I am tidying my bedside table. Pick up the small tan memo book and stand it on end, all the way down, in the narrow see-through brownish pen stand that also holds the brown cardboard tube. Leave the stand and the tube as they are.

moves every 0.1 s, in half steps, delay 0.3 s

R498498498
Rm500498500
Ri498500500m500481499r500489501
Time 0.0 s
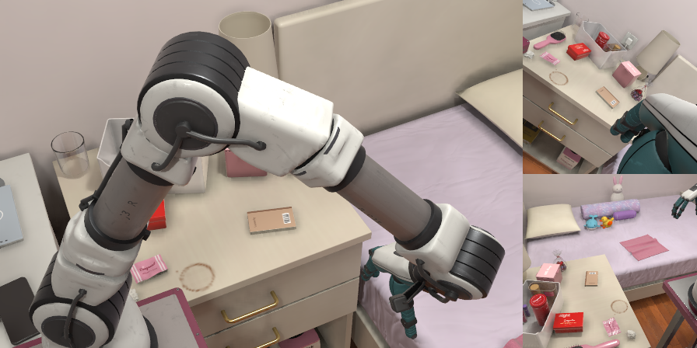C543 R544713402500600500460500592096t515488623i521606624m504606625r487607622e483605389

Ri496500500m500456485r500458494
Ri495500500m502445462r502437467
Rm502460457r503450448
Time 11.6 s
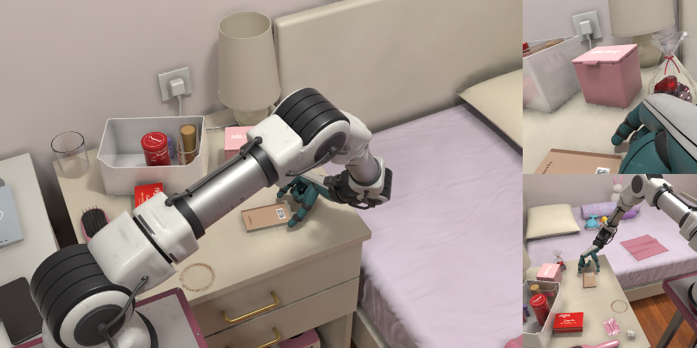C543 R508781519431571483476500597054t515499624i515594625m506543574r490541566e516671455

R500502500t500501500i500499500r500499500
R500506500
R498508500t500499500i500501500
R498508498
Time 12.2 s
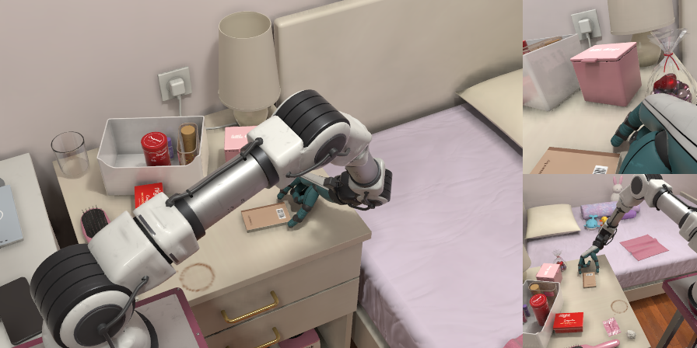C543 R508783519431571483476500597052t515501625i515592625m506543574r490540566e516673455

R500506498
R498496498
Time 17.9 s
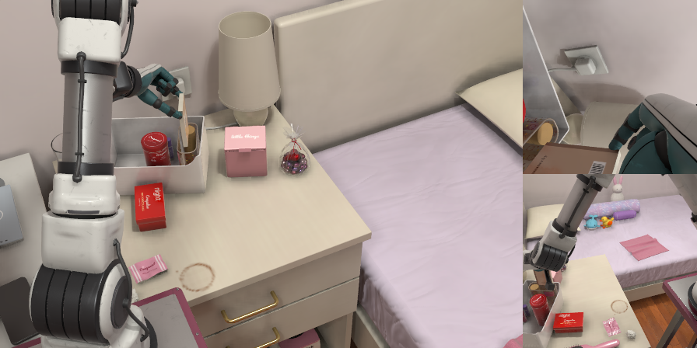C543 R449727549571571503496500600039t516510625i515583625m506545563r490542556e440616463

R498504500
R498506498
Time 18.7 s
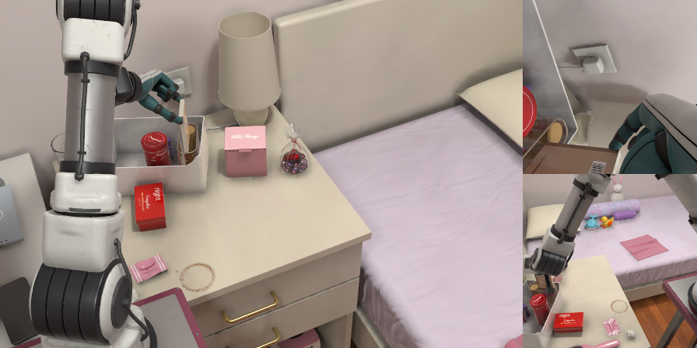C543 R449732550571570501496502600039t516510625i515583625m506545563r490542556e441618466

R500542496t502517498r500501500
R500544498
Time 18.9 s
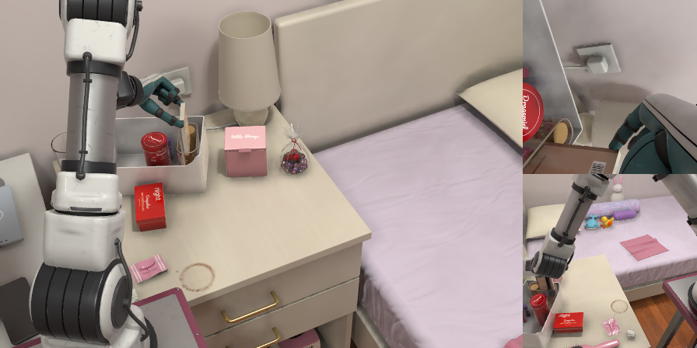C543 R449735550571570501496502600039t516510625i515583625m506545563r490542556e441620468

R500544498e507536531
R500540498e509534529
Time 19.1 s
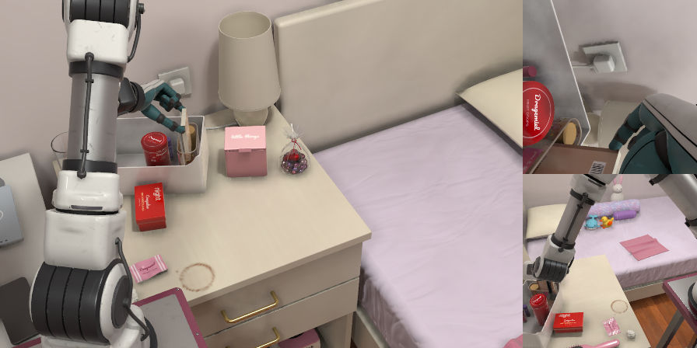C543 R449740550571570501496502600039t516510625i515583625m506545563r490542556e441622470

R500532498
R500524498
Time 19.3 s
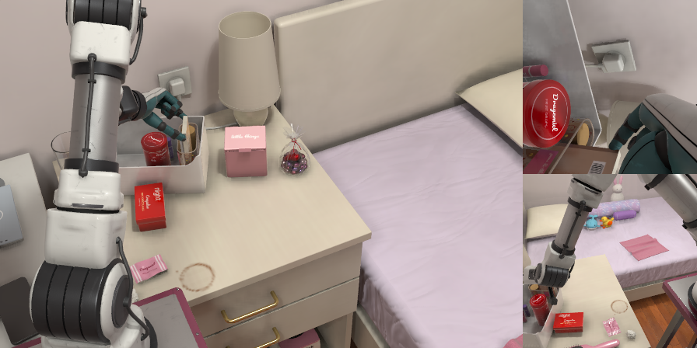C543 R449745550571570501496502600039t517510625i515583625m506545563r490543556e441625474

R500514498
R500506496
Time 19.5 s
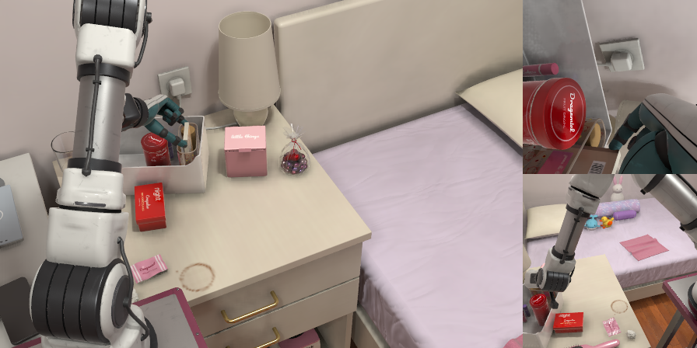C543 R449750550571570501497502600039t517510624i515583625m506545563r490543556e442629477

hold
hold
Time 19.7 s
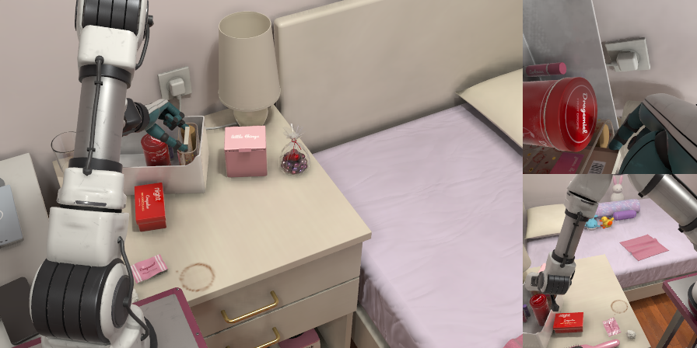C543 R449752550571570501496502600039t517510624i515583625m506545563r490543556e442631478

Rt499516499i501484499
Rt500507500i501493500
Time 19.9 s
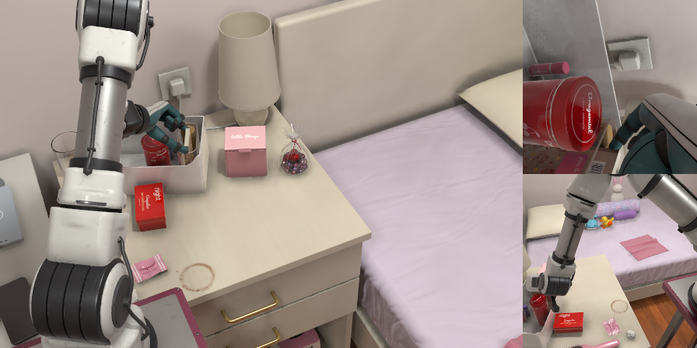C543 R450753550571570501496502600039t517510624i515583625m506545563r490543556e442632479

Rt500499500i500501500
Rt501497500i500502500
Rt500496500i500504500
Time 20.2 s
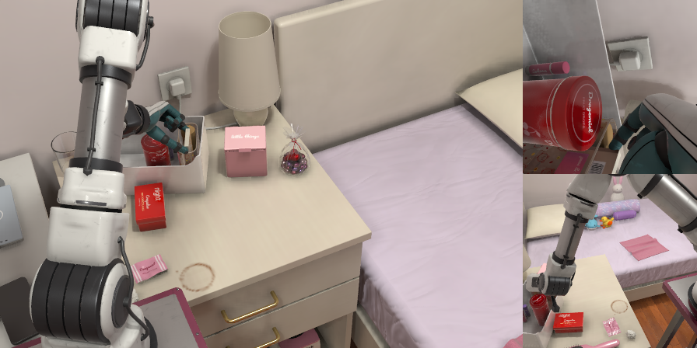C543 R450753550571570501496502600039t517510625i515583625m506545563r490543556e442632479

Rt499492500i500508500m500499504r500499503
Rt499494500m500499507r500498506
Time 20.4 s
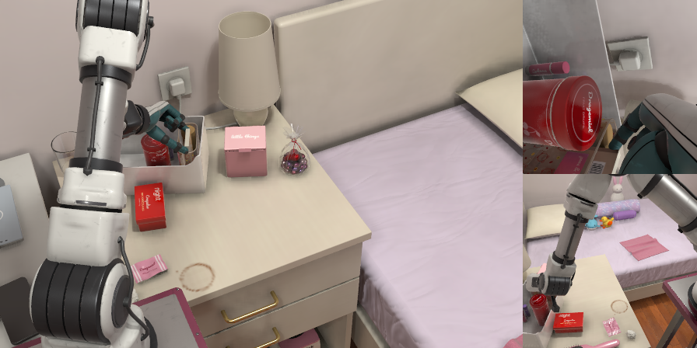C543 R450753550571570501496502600041t517509625i515584626m506545563r490543556e442632479

Rt499497500i500504500m500499507r500497507
Rt499500500m500500506r500498506
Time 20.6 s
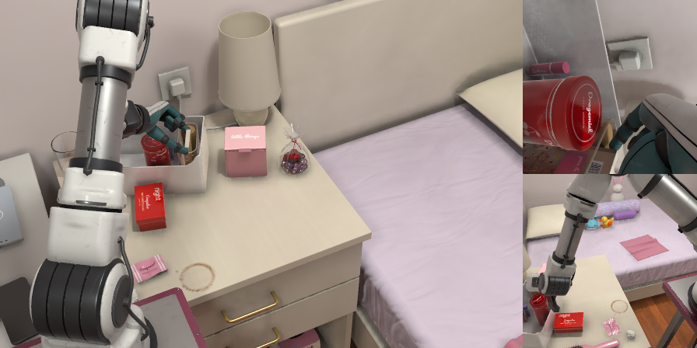C543 R450753550571570501496502600044t517507625i515586626m506545563r490543556e442632479

R498492498m500500504
R498484498r500500502
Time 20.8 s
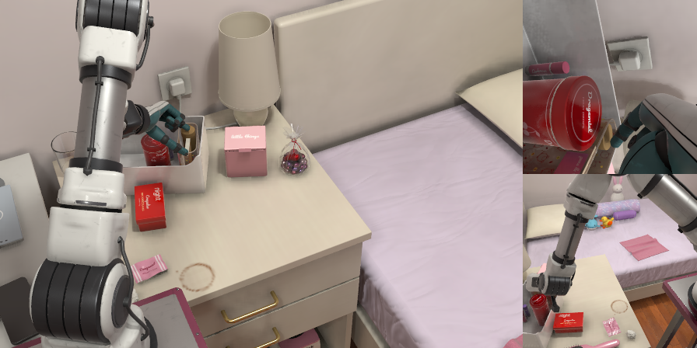C543 R450753550571570501496502600051t516502625i515592626m506543567r490542559e442632479

R498466498m500500502
R500450498r500500501
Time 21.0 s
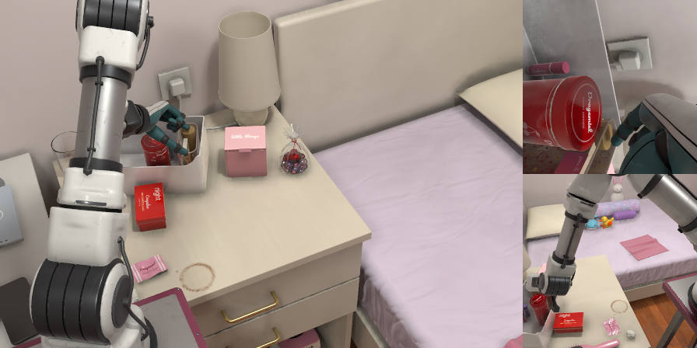C543 R450753550571570501496502600052t516501625i515593626m506543571r490540564e442632479

R500430498
R500414498e501450452
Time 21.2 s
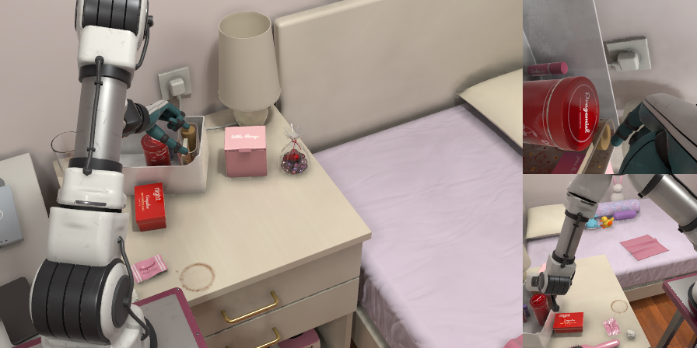C543 R449752550571570501496502600052t515501625i515593626m506543573r490540565e442631478

R498404498e502448446
R498406498e498452445
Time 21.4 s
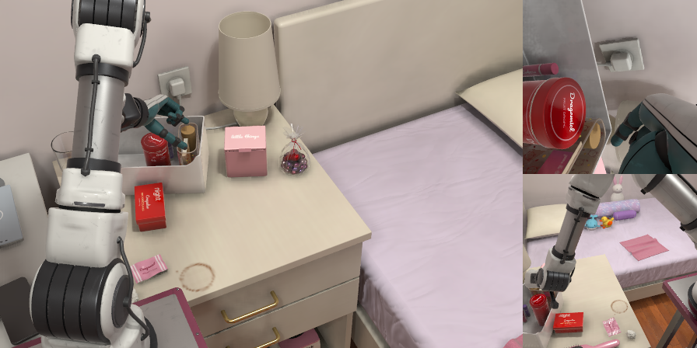C543 R450747550571570501496502600052t515501625i515593626m506543574r490540566e441627475

R498418498
R500436498
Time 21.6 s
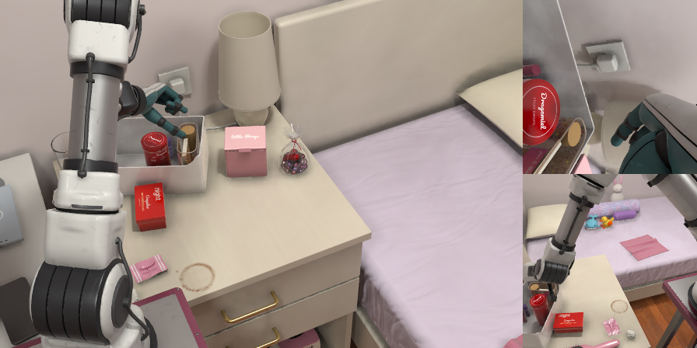C543 R450738550571570501496502600052t515501625i515593626m506543574r490540566e441622470

R500460498
hold
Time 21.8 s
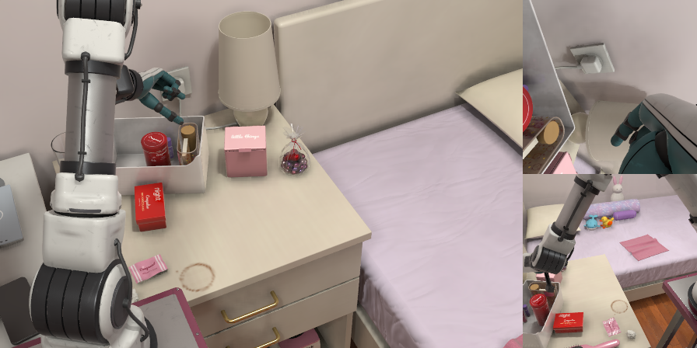C543 R450728550571570501496502600052t515501625i515593626m506543574r490540566e441616464

hold
hold
